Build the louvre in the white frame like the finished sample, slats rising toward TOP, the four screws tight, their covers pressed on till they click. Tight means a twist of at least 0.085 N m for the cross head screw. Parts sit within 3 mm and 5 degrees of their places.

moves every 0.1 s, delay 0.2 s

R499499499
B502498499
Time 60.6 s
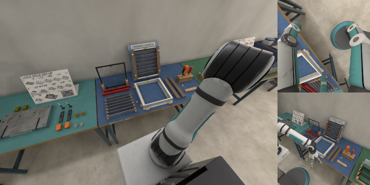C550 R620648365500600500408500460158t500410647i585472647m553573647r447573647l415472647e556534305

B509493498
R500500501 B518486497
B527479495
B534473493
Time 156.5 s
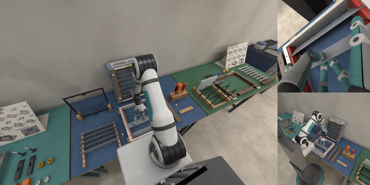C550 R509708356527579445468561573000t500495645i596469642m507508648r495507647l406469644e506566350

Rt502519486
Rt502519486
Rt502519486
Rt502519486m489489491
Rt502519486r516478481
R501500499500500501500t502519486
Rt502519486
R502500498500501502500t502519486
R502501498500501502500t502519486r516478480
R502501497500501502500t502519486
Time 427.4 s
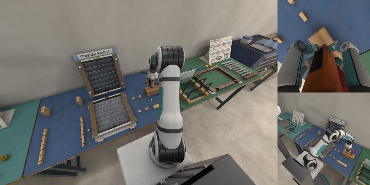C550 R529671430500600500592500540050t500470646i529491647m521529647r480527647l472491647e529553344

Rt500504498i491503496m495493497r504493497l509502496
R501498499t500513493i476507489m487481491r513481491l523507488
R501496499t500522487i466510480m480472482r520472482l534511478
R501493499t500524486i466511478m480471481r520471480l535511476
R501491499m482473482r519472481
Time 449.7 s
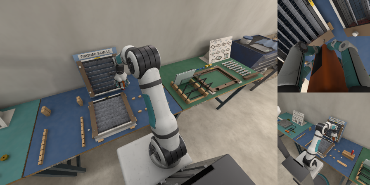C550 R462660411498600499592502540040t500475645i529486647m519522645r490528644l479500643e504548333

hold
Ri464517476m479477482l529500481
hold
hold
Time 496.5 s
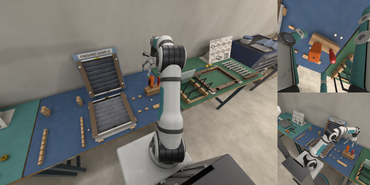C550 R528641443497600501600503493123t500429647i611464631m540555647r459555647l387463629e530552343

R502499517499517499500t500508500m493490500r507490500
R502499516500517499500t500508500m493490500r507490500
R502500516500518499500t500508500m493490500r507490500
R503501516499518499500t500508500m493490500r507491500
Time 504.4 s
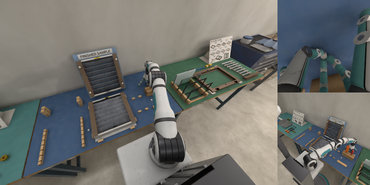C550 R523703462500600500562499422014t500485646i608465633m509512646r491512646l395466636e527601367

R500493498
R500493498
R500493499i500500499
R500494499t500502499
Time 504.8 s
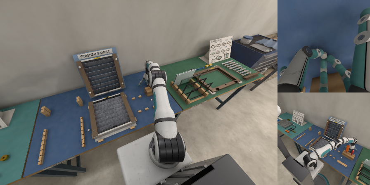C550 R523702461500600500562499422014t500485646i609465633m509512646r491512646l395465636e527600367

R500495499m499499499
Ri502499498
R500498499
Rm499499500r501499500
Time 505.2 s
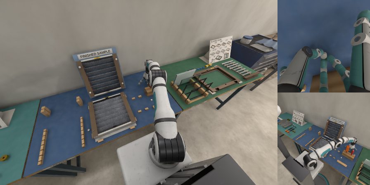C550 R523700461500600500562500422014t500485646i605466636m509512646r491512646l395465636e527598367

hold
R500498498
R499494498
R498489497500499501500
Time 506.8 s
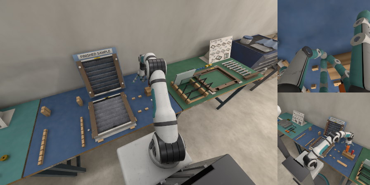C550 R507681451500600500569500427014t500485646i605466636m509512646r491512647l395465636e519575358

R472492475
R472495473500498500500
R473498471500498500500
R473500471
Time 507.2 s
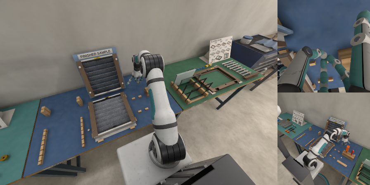C550 R494676441500600500571500430014t500485646i605466636m509512646r491512647l395465636e514566352

R474500471500498501500
R474499470
R474499470499499500500
R475500472499499500500
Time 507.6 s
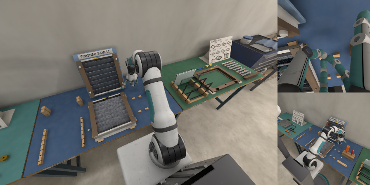C550 R482676429500600500573500432014t500485646i605466636m509512646r491512647l395465636e509559346

R477502476
R480504479500499500500
R482505483
R483505486
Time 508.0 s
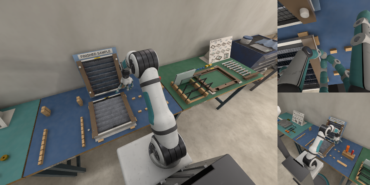C550 R471677417500600500574500433014t500485646i605466636m509512646r491512647l395465636e504555341

R487504489
R492502492500500501500
R497500496
hold
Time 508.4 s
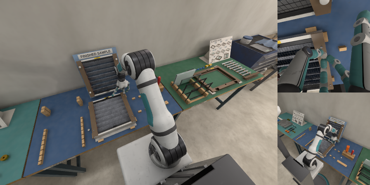C550 R463679411501600500575499434014t500485646i605466636m509512646r491512647l395465636e500555339

hold
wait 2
R502499500
hold
R502499500
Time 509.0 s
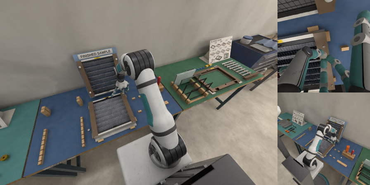C550 R462679410500600500575500434014t500485646i605466636m509512646r491512647l395465636e500555338

Rt500501500m498499499r502498499
hold
hold
R501502500
R501506501
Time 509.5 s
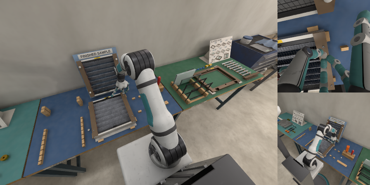C550 R463679411500600500575500434014t500485647i605466636m509512646r492512647l395465636e500555338

R501510501
R501512501
R501513500
R501512500
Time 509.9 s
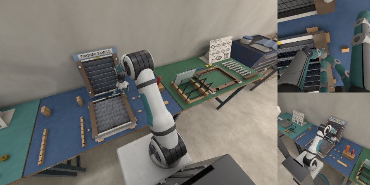C550 R462682411500600500575500434014t500485647i605466636m508512646r492512647l395465636e500556340

R501510499t500502499m500498499r500499499
R501508499
hold
hold
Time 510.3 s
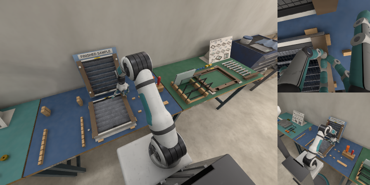C550 R462688411500600500575500434014t500485647i605466636m508512646r492512647l395465636e498559342

hold
hold
R501500499
hold
R501501499
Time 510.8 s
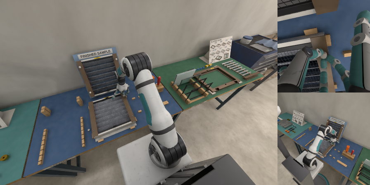C550 R462689411500600500575500434013t500485647i605466636m509511646r492512646l395465636e498560342

R501501499
R501501499
R501501499
R501501499m499500500
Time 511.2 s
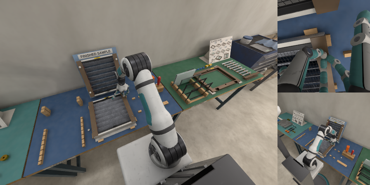C550 R462689411500600500575500434013t500485647i605466636m509511646r492512646l395465636e498560342

Rt500502499
hold
hold
R501500499t500506497m497496498r502496498
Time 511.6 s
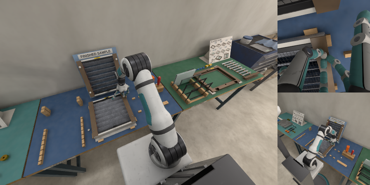C550 R462690411500600500575500434014t500485647i605466636m509512646r491512646l395465636e498560342

Rt500511494i502500498m495492495r505492495l498500499
R501500499t500515491i499500500m492488492r508488492l501501501
R501501500i498501502l503501502
R501502500i498501501l505501503
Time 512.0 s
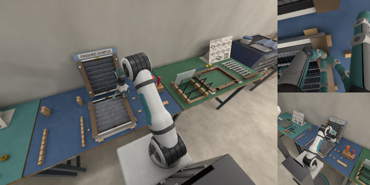C550 R462690411500600500575500434012t500486646i605466636m508511646r492511646l395465636e498560342

R502503499i499500501l505501503
R501503499m492489492l506502504
R501504500i496501503l506502504
R501505500i498501502l506502504
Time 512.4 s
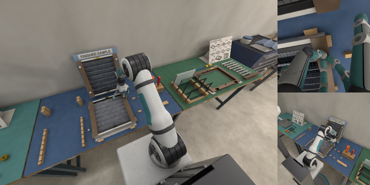C550 R462691411500600500575500434011t500487645i601467639m508511646r492511646l399467639e498561343

hold
hold
hold
hold
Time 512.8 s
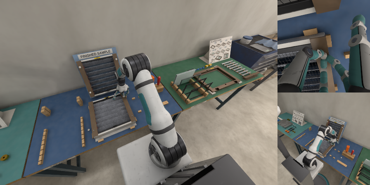C550 R462691411500600500575500434011t500487645i598468642m508511646r492511646l405469643e497561344

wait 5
R501504499
R501505499
R501506499
hold
R501506499
hold
hold
R501505499t500509495i502499498m494492495r506492495l501501500
R501504499t500506497m495494497r505495497
R501502499t500505498m496496498r504496498l501501501
R501500499t500503498i504499497m497497498r503497498l503501501
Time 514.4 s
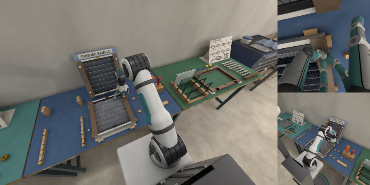C550 R462691412500600500575500434011t500487645i596469642m508511645r492511645l407470644e497561344

R501500499t500499500i507498495m499499499r501499500l501500500
R501500499i510497493l495498497
R501499499i511496492l490496494
Rt500501500i510497492l489496494
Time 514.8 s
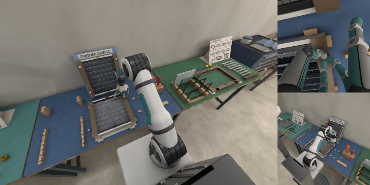C550 R462691411500600500575500434013t500486646i596469643m509512646r492512646l409471644e497561343

R501498499i508497494l492497495
hold
R501497500i506498495l495499496
R501497500
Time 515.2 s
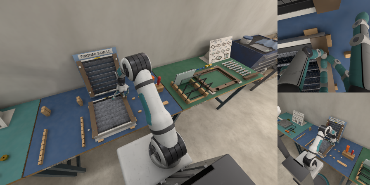C550 R462690411500600500575500434014t500485646i604466637m509512646r492512647l396466637e498561343

R501497500
R501497500m499499500r501498499l496499496
Rt500501499
R501497500
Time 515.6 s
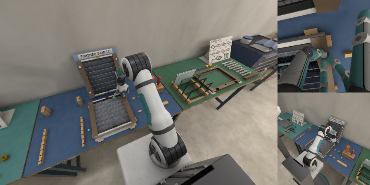C550 R462690411500600500575500434012t500486646i606465635m508512646r492512647l395466636e498560342

R501497499t500499501i507498494m500500501r499500500l493497494
R501497499t500499501l491497492
R502497499l492497493
R502497500l496499496
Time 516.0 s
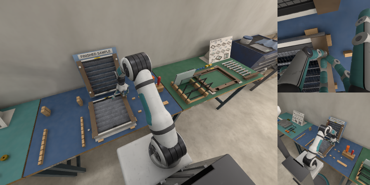C550 R462689411500600500575500434012t500486646i608465633m508511646r492511646l394465635e498560342

Rl498499498
R501498499
hold
hold
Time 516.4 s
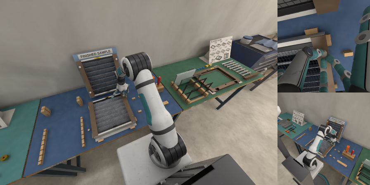C550 R462688411500600500575500434012t500486646i612463630m508511647r491511646l388463630e498559342

R501500500t500498500m501502500r499502500
R501500501t500496500m503504500r498504500
R501501501
R501502500
R502503499m501501500
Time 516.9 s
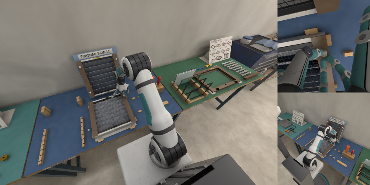C550 R462688411500600500575500434015t500484646i612463630m509513647r491512646l387463629e498560342

R502503499
R501503499
hold
R501500499
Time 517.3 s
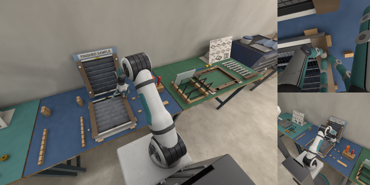C550 R462690411500600500575500434021t500482646i612463630m511515647r489515646l387463629e498560342

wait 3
Rt500503500m498497500r502497500
Rt500502499i500500499m499498499r501499499
Rt500502499i499501501m499498499r501498499l502501502
Rt500502500i501500499m499498500r501498500l500501500
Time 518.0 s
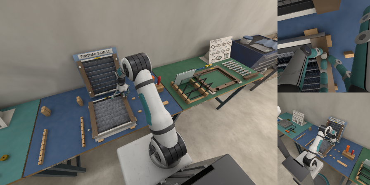C550 R462690411500600500575500434020t500482646i612463630m511515647r490515646l387463629e498561343

Rt500501500i502499498m499499500r500499500
Ri501499499l501500501
Rt500501499m499498499r501499499l504501503
Rt500501500i499500501l505501504
Rr501499500l503501503
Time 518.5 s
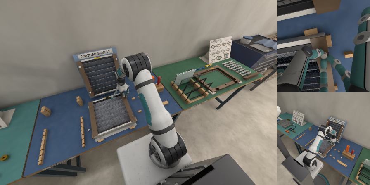C550 R462690411500600500575500434015t500485646i610464632m509513646r491513646l388464630e498561343

Rl503501502
hold
Rl501500501
Rl501500500
hold
Rl501500501
hold
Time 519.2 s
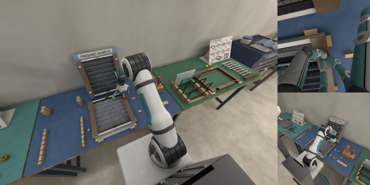C550 R462690411500600500575500434014t500486646i609464632m509512646r491512646l395466635e498561343

hold
R501498500l500500499
Rl498500498
R501498499
R501498499l501500500
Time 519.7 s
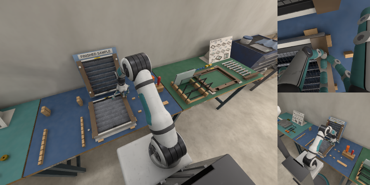C550 R462690411500600500575500434014t500486646i609464632m509512646r491512646l394465635e498561343

hold
Rm499499499
Ri499501501l500500501
hold
Rm499499500
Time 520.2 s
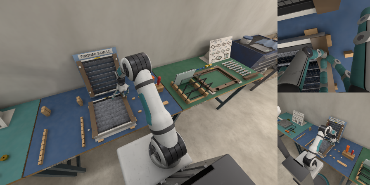C550 R462690411500600500575500434013t500486646i609464632m509512646r491512646l395466635e498560342

R502498500l499500499
R501497500l498500498
R501496500t500501500
R501497499
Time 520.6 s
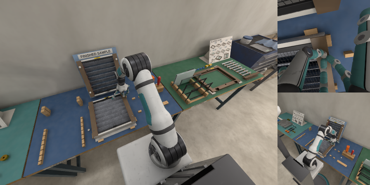C550 R462690411500600500575500434013t500486646i608465633m509511646r491512646l394465635e498560342

R502497499t500500501i505498496m501501501r500500501l495498496
R502497499l495498496
hold
R501498499l496499497
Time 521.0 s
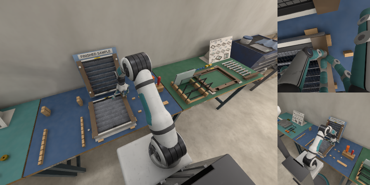C550 R462689411500600500575500434012t500486646i609465633m508511646r491512646l395466636e498560342

R501498500l496499496
R501498500
Rl496499496
Rl498499498
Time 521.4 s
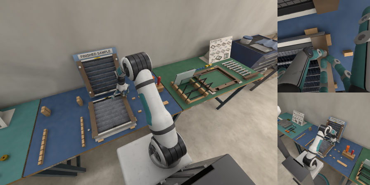C550 R462688411500600500575500434013t500486647i611464631m509512647r491512647l391465633e498559342

hold
R502496501t500497500m501502500r498502500
R505492503500501500500t500494500m503505500r497504500l496499496
R508486506
R511481509500502500500r498503500
R513478512500503500500
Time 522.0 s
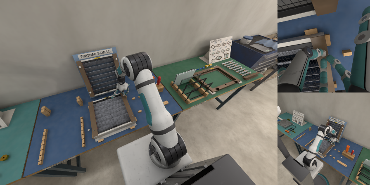C550 R463687412500600500574500433017t500483647i611464631m509513647r490513647l391465633e499559342

R517479515500504500500
R520483520500505500500
R525488526500506500500
R528493530500506500500
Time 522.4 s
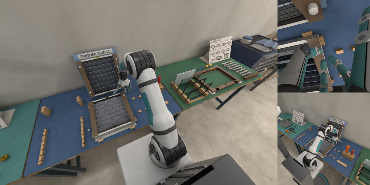C550 R468678417500600500572500430024t500480647i611464631m512516647r488516647l391465633e502556341

R530496532500506500500
R531497532500507500500
R531496532500507500500
R532496531501507500500
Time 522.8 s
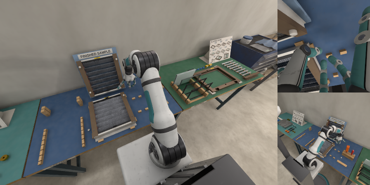C550 R479675429500600500565500424024t500480647i611464631m512516647r488516647l391465633e507560346

R534497529501507500500
R536498527500507500500
R537500524500507499500
R538502521500507499500
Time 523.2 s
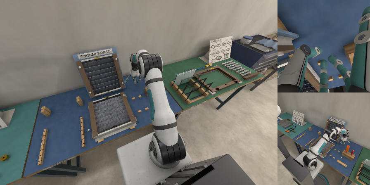C550 R492674443500600500557500418024t500480647i611464631m512516647r488516647l391465633e513567353

R540503519500507500500
R541504518500506500500
R540504518500506499500
R540503517500507499500
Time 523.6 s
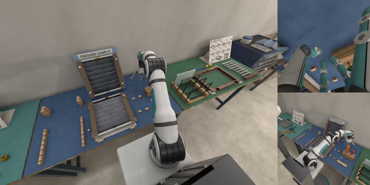C550 R508675453500600499548499412024t500480647i611464631m512516647r488516647l391465633e520575359

R541503517500507500500
R541505515500506500500
R539507513500506499500
R535510510500505499500
